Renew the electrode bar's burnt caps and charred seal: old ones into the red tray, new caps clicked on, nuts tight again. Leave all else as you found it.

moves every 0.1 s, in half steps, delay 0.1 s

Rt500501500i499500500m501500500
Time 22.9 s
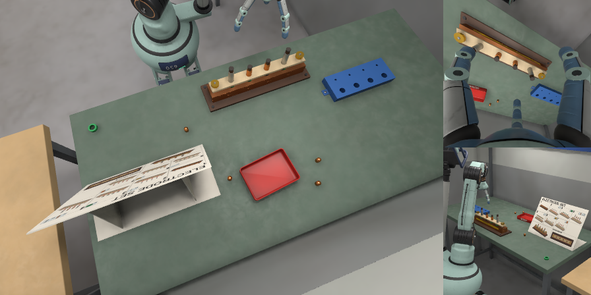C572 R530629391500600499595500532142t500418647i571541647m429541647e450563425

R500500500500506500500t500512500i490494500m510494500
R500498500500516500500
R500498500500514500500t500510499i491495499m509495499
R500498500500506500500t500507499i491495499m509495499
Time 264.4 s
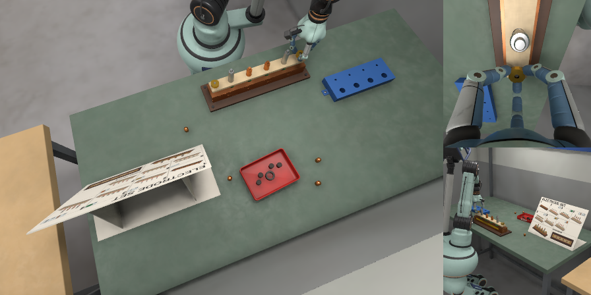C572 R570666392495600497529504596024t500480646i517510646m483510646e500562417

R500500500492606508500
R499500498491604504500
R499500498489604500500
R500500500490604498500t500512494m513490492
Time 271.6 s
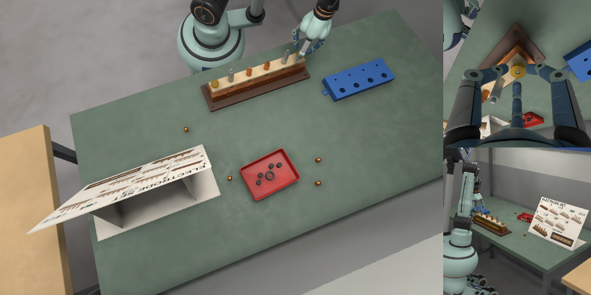C572 R570664392490599496568504427035t500475647i522513646m478512646e501562417

R500500500512384503500
R500500500512382503500
R500500500512384503500
R500500500512384503500
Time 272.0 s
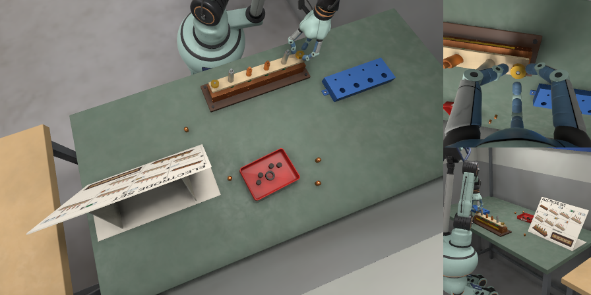C572 R570664392490599497599510507035t500475647i522513646m478512646e501562416

R500502500511384504500
R500508500511384504500
R500514500512386503500t500505500i496498500m504498500
R500516500512386503500
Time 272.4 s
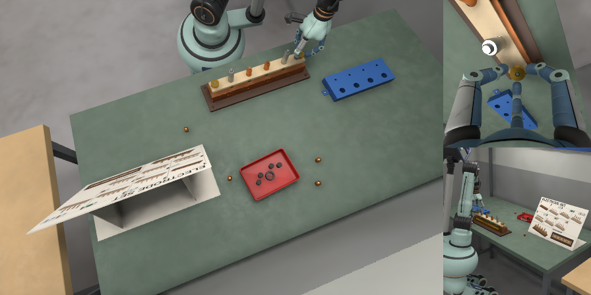C572 R570665391490599497548508587033t500476647i521513646m479512646e502562416

R500514500510398502500t500505500i496498500m504498500
R500508500502480499500t500505500i496497500m500501500
R500502500492570497500t500501500i500499500m501500500
R500500500488610497500t500505498i494496497m507496497
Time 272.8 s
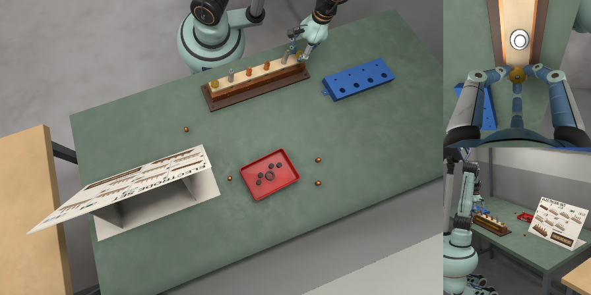C572 R570667391490599497523506597027t500480647i519510647m481512647e503563416

R500500500488616497500t500510495i487494493m513491493
R500500500489616496500t500513493i483492491m516489491
R500500500489616496500i483493492
R500498500488616497500t500512494
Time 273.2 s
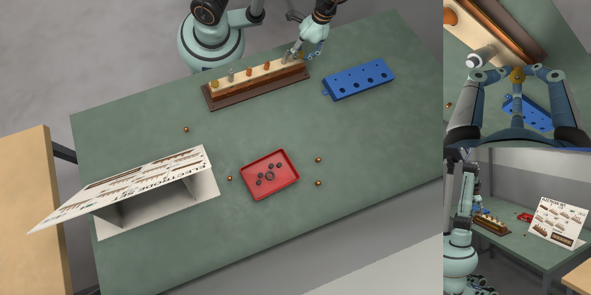C572 R570667392490599496589510544024t500481646i518509646m482511646e503562416

R500498500488618497500
R500498500489618496500
R499498498489616496500
R501498497488618497500
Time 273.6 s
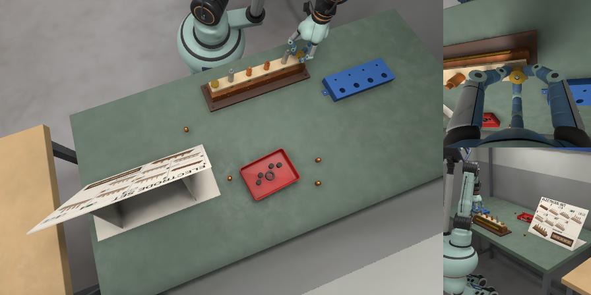C572 R570667392490599497585507447024t500481646i517510645m482510646e503562416

R499498498488616499500
R499500498488618499500
R499500498488618497500
R499498498488616497500i484494493
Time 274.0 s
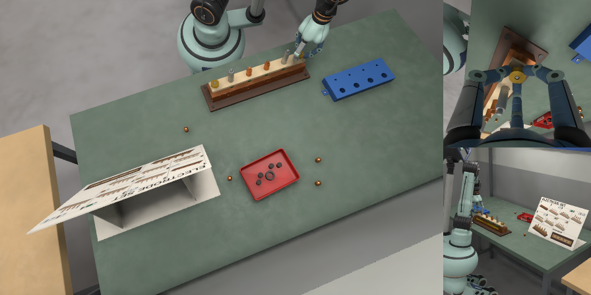C572 R570667392490599497523499403024t500481646i517510645m482510646e503563416

R497500499488616499500
R497500499488618499500
R497500499488614497500t500509496i488495495m512493494
R497500499486618497500t500503499i496498498m504497498
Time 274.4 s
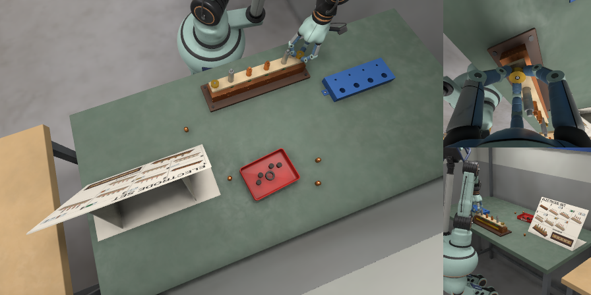C572 R570667392491600497431491428024t500481646i517510646m482510646e503562416

R497498499488602499500t500499500i501500500m499500500
R497492499498520501500t500497500i502502500m497502500
R497486499508430503500t500497500i502502500
R500484500511390504500
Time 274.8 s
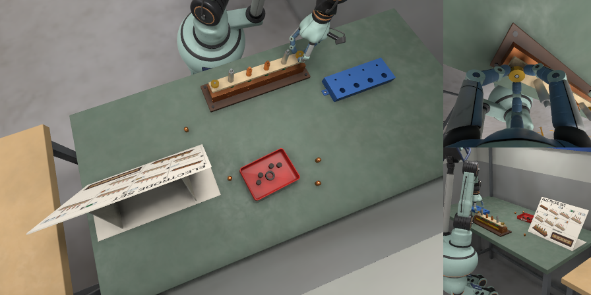C572 R570666391490599497420490440030t500477646i519512646m479511646e502562416

R500486500511384504500
R500492500512384503500t500499500
R500498500512382503500i501500500
R500502500512382503500t500498500i502500500m499501500
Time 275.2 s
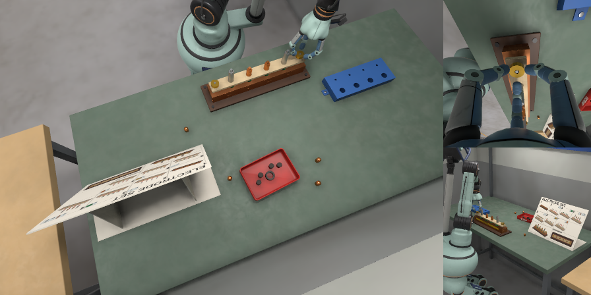C572 R570664391490599496496496400032t500476646i520512646m479512646e501562417

R500500500512382503500
R500500500512384503500i501501500
R500500500511384504500
R500500500511382504500
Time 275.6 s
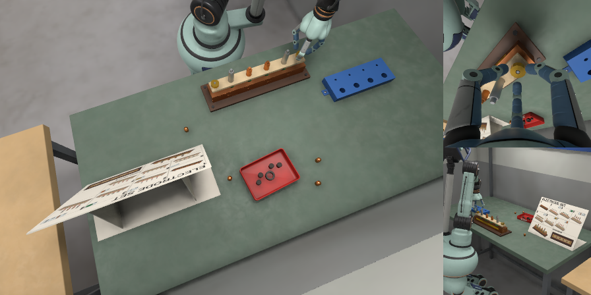C572 R570664391490599497568504427035t500475646i522513646m478513646e501562416

R501500502512384503500
R500500500512384503500
R502500499512384503500
R500500500512384503500
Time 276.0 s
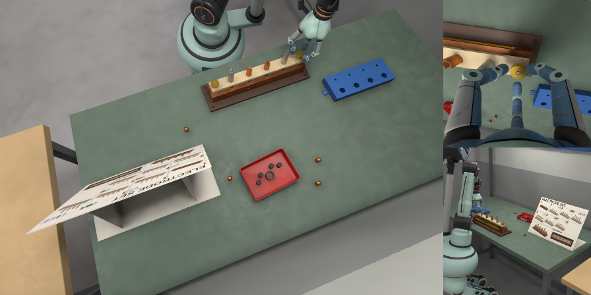C572 R570664391490599497598511518035t500475646i522513646m478513646e501562416

R500502500511384504500
R500508500511384504500
R500514500512384503500t500504500i497498500m504498500
R500516500512384503500
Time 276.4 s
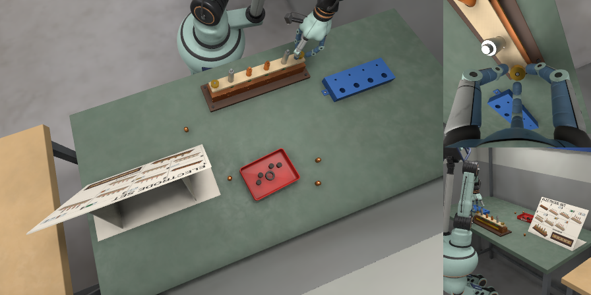C572 R570665391490599497547508588034t500475646i521513646m478513646e502562416

R500514500510400502500i497498500m504498500
R500508500502482499500t500504500i496498500m501499500
R498502501493570499500i496498500m499500500
R498500501488610499500t500499500i499499499m501499499
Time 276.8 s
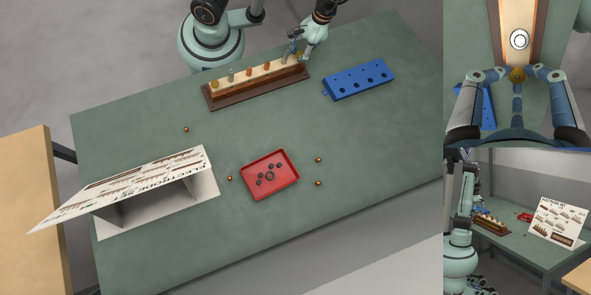C572 R570667392490599497532506594027t500479647i518511647m480512647e503563416

R500500500488618497500t500504498i494497497m509494496
R500500500488616497500t500509496i488494494m515490493
R500500500488616497500t500512494i484493492m517489491
R500500500488614497500t500511495i484494492
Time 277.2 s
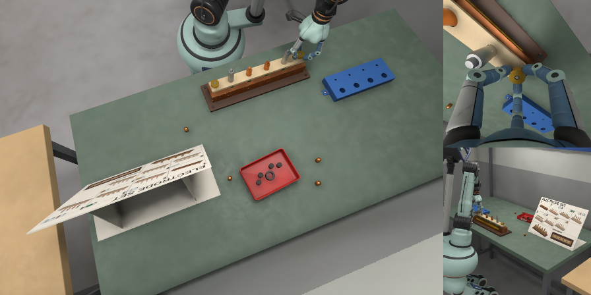C572 R570667392490599496594511533025t500480646i518508646m482511646e503563416

R499498498489618496500
R499498498489618496500i484496493m516489491
R499498498488616497500m516488491
R499498498488616497500i483496493
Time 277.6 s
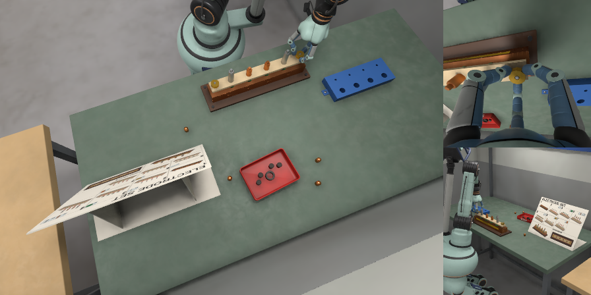C572 R570667392490599497585507448024t500481645i518508645m482511646e503563416

R499498498488618497500
R499500498488618497500
R499500498488614497500
R497498499488618499500i483497493
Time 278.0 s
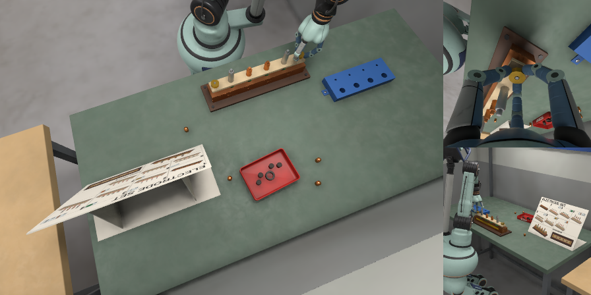C572 R570668392490599497513498401024t500481645i518508645m482511647e503563416

R497498499488618499500
R497500499488614497500
R497500499488616497500t500508497i487496495m512492494
R497500499488618499500t500502499i496499498m504497498
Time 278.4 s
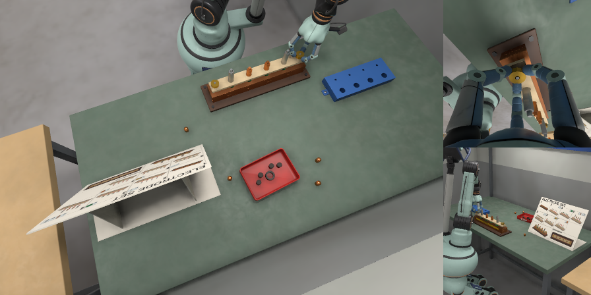C572 R570667392491600497432491428024t500481645i518509646m482510647e503563416

R497500499488610499500t500499500i501500500m499501500
R497500499493568499500t500497500i502502500m497501500
Rt500497500i502502500m498501500
Rm498501500
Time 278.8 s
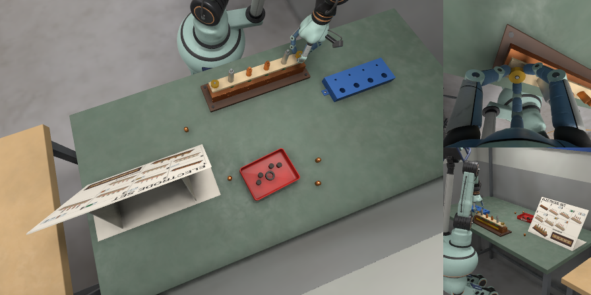C572 R570667391490599497404490473030t500477645i520510646m479511647e503563416

hold
R500498500501492502500m499501500
R500492500503452503500t500499501i501501500
R500486500508406503500t500498501i501502500
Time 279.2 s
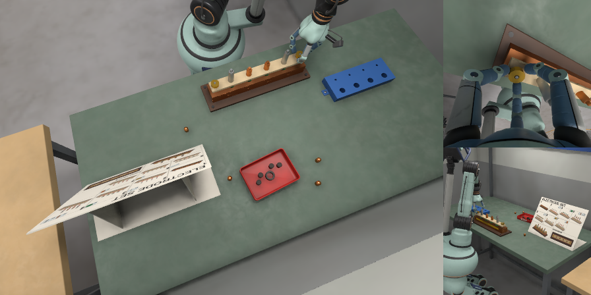C572 R570667391490599496410489458032t500476646i521511646m478512647e503562416

R500484500512386503500
R500488500512384503500
R500494500512384503500
R500498500512382503500
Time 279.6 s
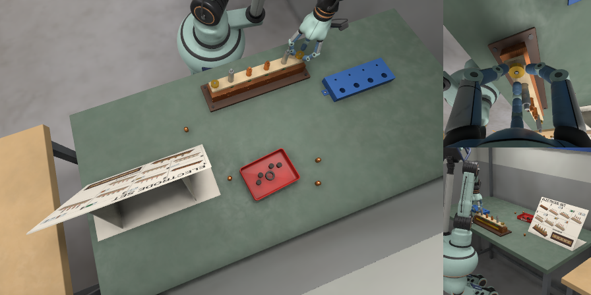C572 R570664391490599496465493407034t500475646i522513646m478513647e502562416

R500498500512384503500
R500500500512384503500
R500500500512384503500
R500500500512382503500
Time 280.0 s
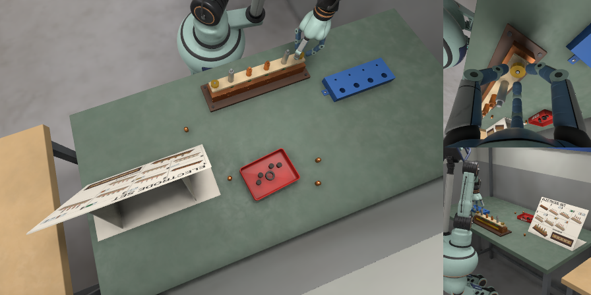C572 R570664391490599496559503419035t500475646i522513646m478513647e502562416

R500500500512384503500
R500500500512382503500
R500500500512384503500
R500500500512384503500
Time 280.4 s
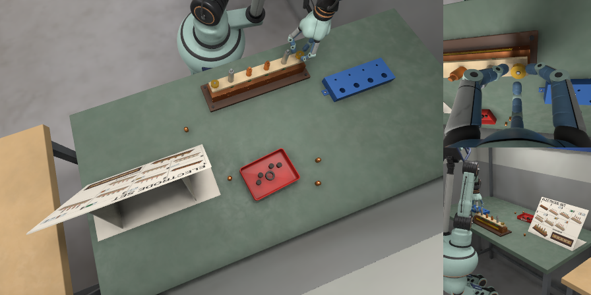C572 R570664391490599497599510496035t500475646i522513646m478513647e501562416

R500500500511384504500
R502502499510382502500
R500508500512384503500
R500514500512384503500t500504501i497498501m505497500
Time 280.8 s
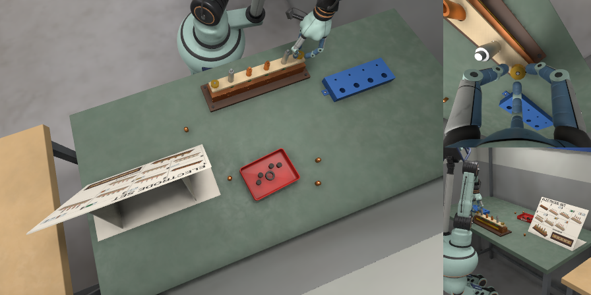C572 R570665391490599496565509575035t500475646i522513646m478513647e502562416

R500516500512384503500
R500514500510400502500t500505500i496498500m505497500
R498508501500484500500t500506500i495497500m501500500
R498502501493572499500t500502499i498499499m503499499
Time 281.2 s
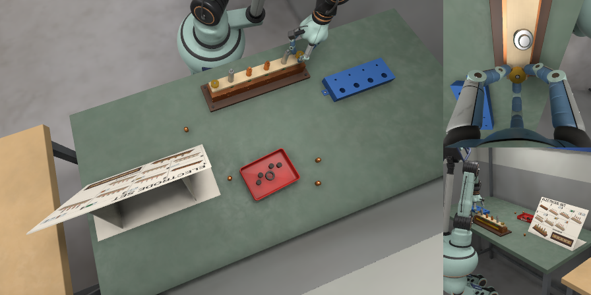C572 R570667391490599496515505599027t500479647i519511647m481511647e503563416

R498500501490608498500t500506497i493496497m509495496
R500500500488616497500t500511494i487493493m515490492
R500500500488618497500t500514493i483492491m518484489
R499500498488618497500m515482490
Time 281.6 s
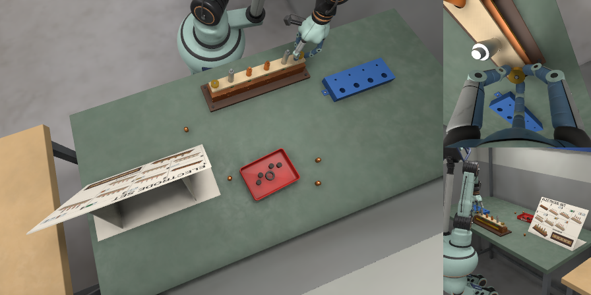C572 R570668392490599496577510563026t500479647i517509646m485518647e503563416

R498500496488620499500i486493493m511478491
R498498496488618499500m505473492
R498498495488618497500i490493495m500471493
R495498493488618497500i491491495m505485495
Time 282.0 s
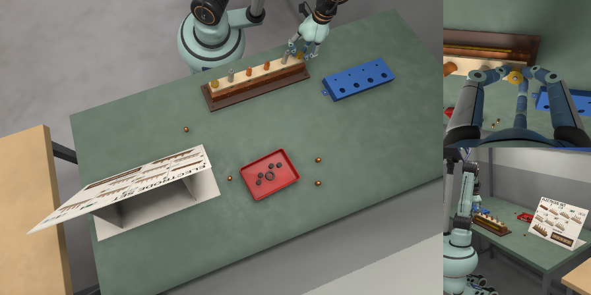C572 R570668392490599497597509479021t500479647i514509645m494517644e503563416

R493498494488618499500
R492498497488616499500i492491495m507486494
R493498499488618497500
R493500499488618497500i490490494m504485495
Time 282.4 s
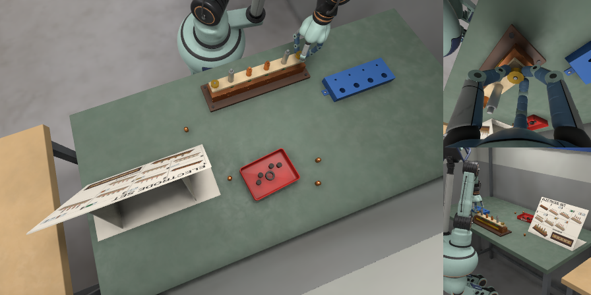C572 R571668391490599497535500406022t500479646i515509645m496518644e503563416

R494500501488618497500
R494500501488618499500
R495500502488618499500
R495500502487616499500t500511496i492492496m505493496
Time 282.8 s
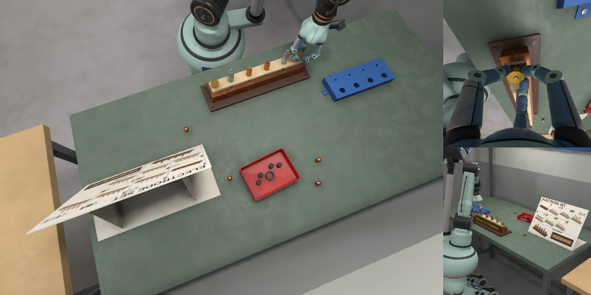C572 R570668391490599497448493415022t500480646i516508646m496519644e503563416

R495500504486614497500t500504499i497497499m501496499
R497500503488600499500t500499500i500501500m499500500
R498492501498518501500t500497500i502502499m496500500
R498486501506430504500t500495500i503502499m494501501
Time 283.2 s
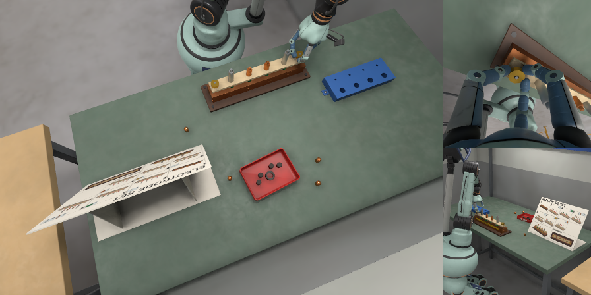C572 R570667391490599497411490456027t500477647i518510647m495521644e503562416

R499484503510390502500
R501486502512384503500
R500494500512386503500t500501500i501501500m493499501
R502500499512384503500t500501500i501501501m490496502
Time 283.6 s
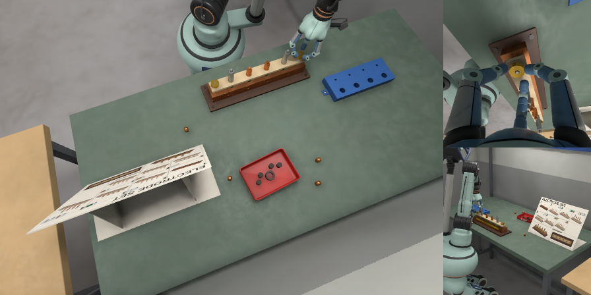C572 R570664392490599497474494404032t500474647i520511646m490521645e502562416

R500500500512382503500i502502501m491495502
R500500500511382504500m493495501
R500500500511382504500i501501500m496496501
R500500500512384503500m497498500
